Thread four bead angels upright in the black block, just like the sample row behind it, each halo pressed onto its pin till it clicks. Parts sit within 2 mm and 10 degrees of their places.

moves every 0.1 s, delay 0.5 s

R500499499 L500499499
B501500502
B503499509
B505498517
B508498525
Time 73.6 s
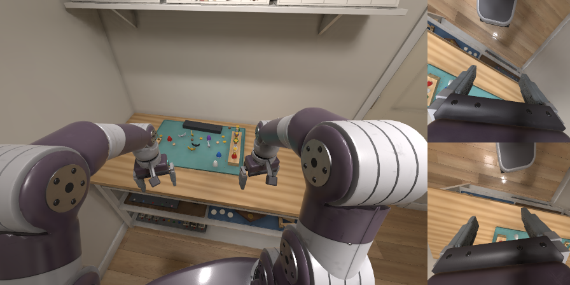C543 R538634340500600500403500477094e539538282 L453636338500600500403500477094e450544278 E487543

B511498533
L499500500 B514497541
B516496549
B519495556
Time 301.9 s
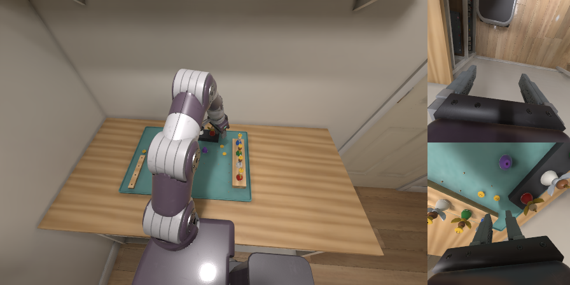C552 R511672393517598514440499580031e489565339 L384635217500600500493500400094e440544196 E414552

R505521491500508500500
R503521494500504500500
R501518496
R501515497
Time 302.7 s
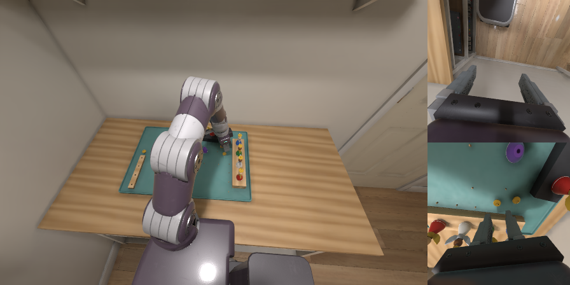C552 R516686383520598506472500596031e493573342 L384635217500600500493500400094e440544196 E414552

hold
hold
R499501499
R498504500
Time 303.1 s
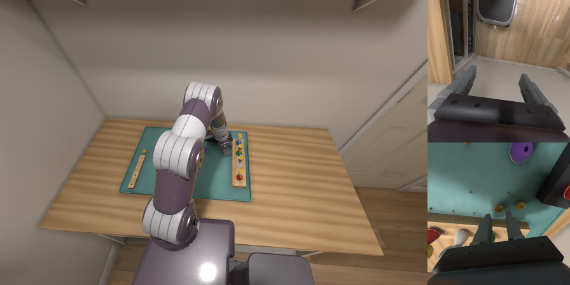C552 R516691383520598506472500596031e493577343 L384635217500600500493500400094e440544196 E414552

R499506500
R499507499
R499506499
R499505499
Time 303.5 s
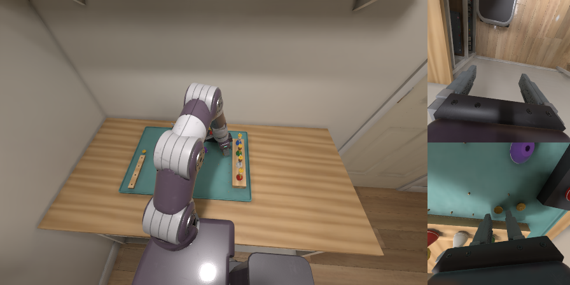C552 R516693383520598506472500596031e493578344 L384635217500600500493500400094e440544196 E414552

R500505499
R500504499
hold
hold
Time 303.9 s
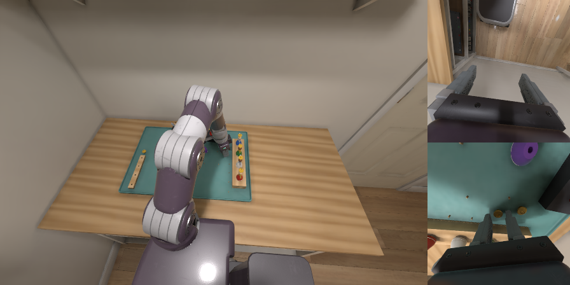C552 R515696383520598506472500596031e493580345 L384635217500600500493500400094e440544196 E414552

hold
R500499499500500500492
hold
R500499499500500500492
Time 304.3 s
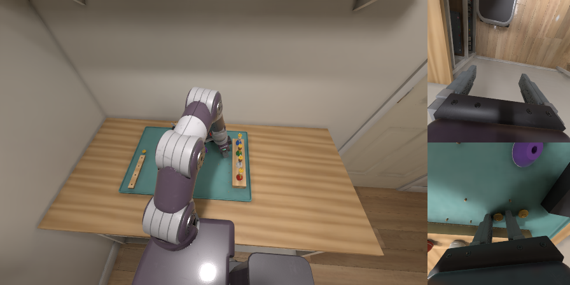C552 R515698383520598506472500596031e493582345 L384635217500600500493500400094e440544196 E414552

hold
R500499499500500500492
hold
hold
hold
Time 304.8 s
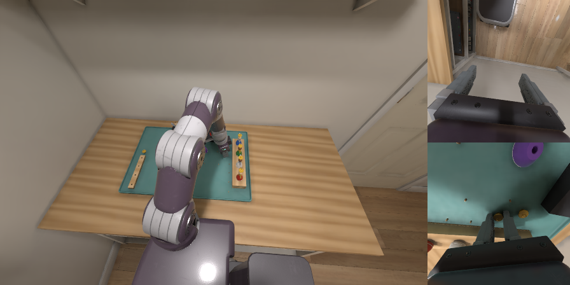C552 R515698383520598506472500596020e493582345 L384635217500600500493500400094e440544196 E414552

R500495499
R500491499
R500487499
R499484499500499500500
R499481499500496500500
R500479499500493500500
R500477500500489500500
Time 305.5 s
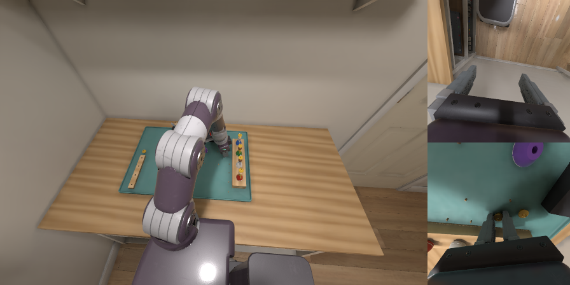C552 R515696383520598506472500596020e493580345 L384635217500600500493500400094e440544196 E414552

R500476501500486500500
R500478500500485500500
R500480500500484500500
R500481501500484500500
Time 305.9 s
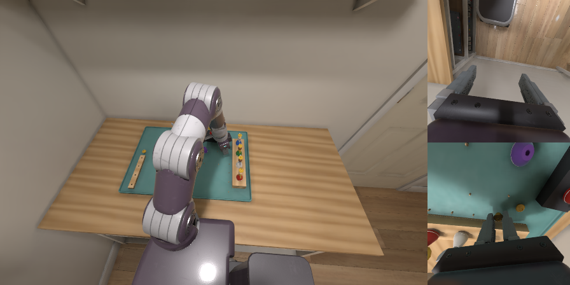C552 R515689383520598507468500595020e493574342 L384635217500600500493500400094e440544196 E414552

R499482502499484500500
R497484503499484500500
R496485504500484501500
R496485506501484501500
